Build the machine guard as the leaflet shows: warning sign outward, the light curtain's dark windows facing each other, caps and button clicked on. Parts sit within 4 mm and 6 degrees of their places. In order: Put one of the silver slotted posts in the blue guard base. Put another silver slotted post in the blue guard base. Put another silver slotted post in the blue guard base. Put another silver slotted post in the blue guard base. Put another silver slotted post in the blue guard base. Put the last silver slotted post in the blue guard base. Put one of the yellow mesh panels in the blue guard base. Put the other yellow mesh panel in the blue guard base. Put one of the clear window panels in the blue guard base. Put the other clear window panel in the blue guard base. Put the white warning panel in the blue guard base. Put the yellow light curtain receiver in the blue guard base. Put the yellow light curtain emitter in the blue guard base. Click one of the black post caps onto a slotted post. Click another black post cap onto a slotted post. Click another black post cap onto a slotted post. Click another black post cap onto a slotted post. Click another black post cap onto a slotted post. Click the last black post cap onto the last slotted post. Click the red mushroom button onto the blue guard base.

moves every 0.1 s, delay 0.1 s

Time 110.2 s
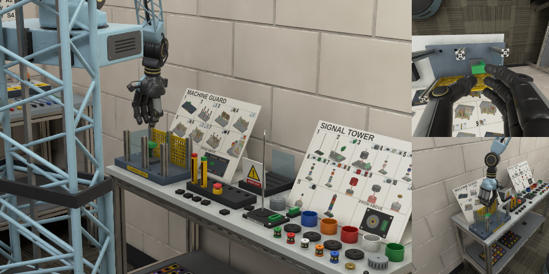C516 R451645833491599514445483582013t500481676i530517678m500517678r470517678e448481760

R546488459499517501500
R547489462500519501500
R549490465500522500500
R550491469500524500500
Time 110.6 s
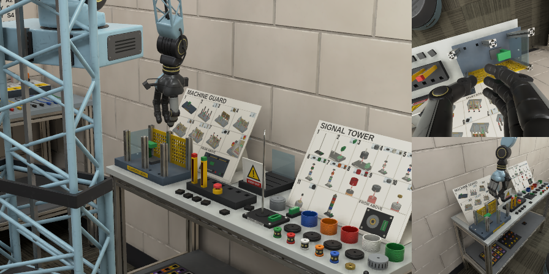C516 R470640816494598517466482592013t500481676i530517678m500517678r470517678e461470752

R550493473500526500500
R552494476500528500500
R554495478500529500500e513496492
R554497482501528500500e511500495
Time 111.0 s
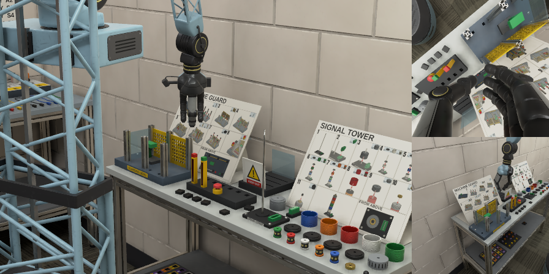C516 R494637802502598518508482598013t500481676i530517678m500517678r470517678e472464745

R556500486501527499500e511505497
R557502489501525499500e511510499
R558505492500522499500
R559508496500520499500
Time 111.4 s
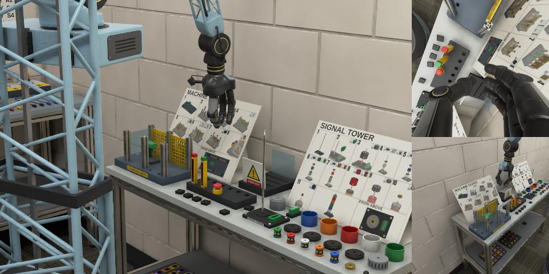C516 R518637797508598518544480588013t500481676i530517678m500517678r470517678e477468744

R561512500501518499500
R562517502501516499500
R564522505501514499500
R562526508500512499500
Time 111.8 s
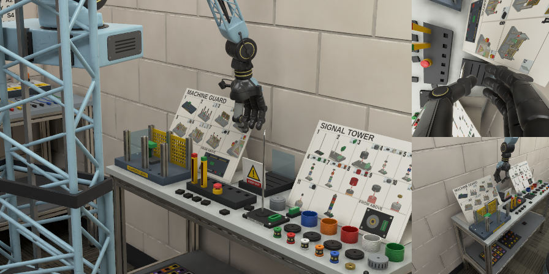C516 R541642796512598515563480575013t500481676i530517678m500517678r470517678e482478746

R554528510500509499500
R543527509501507499500
R530521507501505499500
R518514504
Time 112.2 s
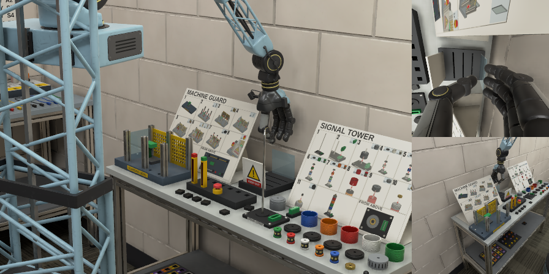C516 R564653800514598513573481565013t500481676i530517678m500517678r470517678e489500747

R507507503501501499500
hold
R500500500501500499500
hold
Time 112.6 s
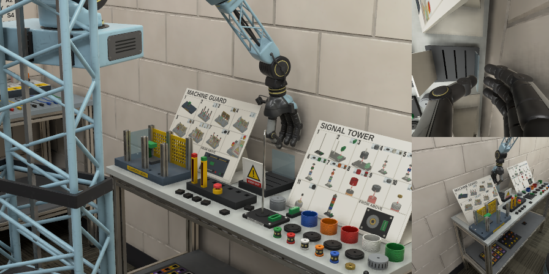C516 R569656801515598513575480563013t500481676i530517678m500517678r470517678e491507746

hold
R500505500
R500510500
R500516500499499499500
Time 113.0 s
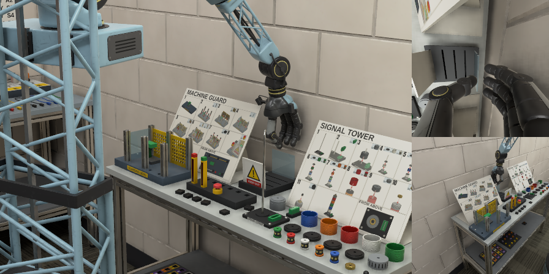C516 R569657801516598514575479563013t500481676i530517678m500517678r470517678e491507746

R500517501t500501500i500499500m500498500r500499500
R499516500500500500500t500504500i500496500m500495500r500496500
R500512499m500495500
Rt500504500i500496500m500495500r500496500
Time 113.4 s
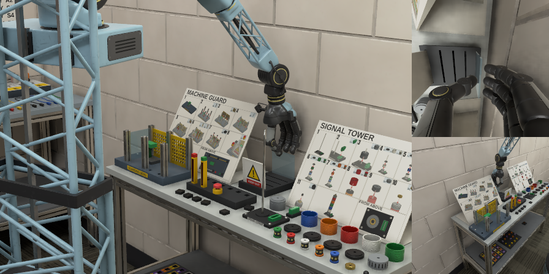C516 R568664801516598513574479564010t500482675i530516678m500516678r470516678e491514746

Rt500504500i500495500m500495500r500496500
R500499501t500504500m500495500r500496500
Rt500504500i500495500m500495499r500496500
Rt500499500i500499500m500499499r500496500
